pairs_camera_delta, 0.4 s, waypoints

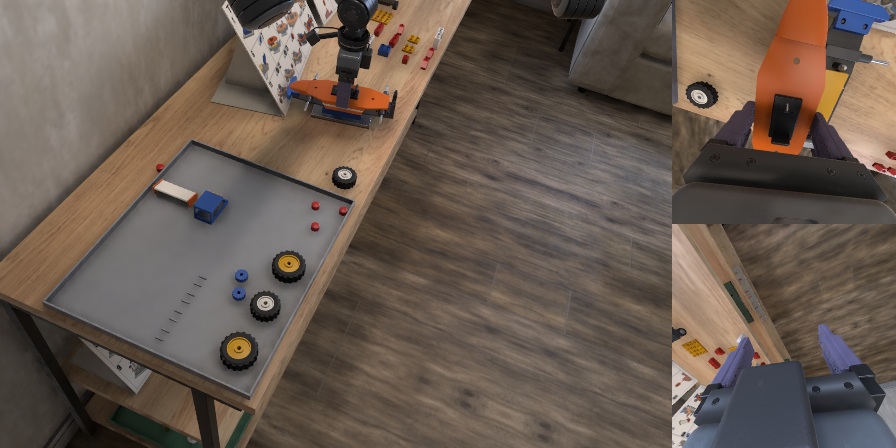R 524 -677 1557, -11 64 76, 82 49 -29, 94. L 22 -309 1310, -11 64 76, 17 -74 65, 77. Base. Camera 1679, 11 -64 -76

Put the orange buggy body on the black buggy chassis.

R: position x=+0 y=-2 z=+0 rotation rx=+0.1 ry=+0.0 rz=+0.0 | L: position x=+9 y=-41 z=+54 rotation rx=+0.1 ry=-0.1 rz=+0.1 grip=-11 | base forward=+0 left=+0 turn_left=+0.0
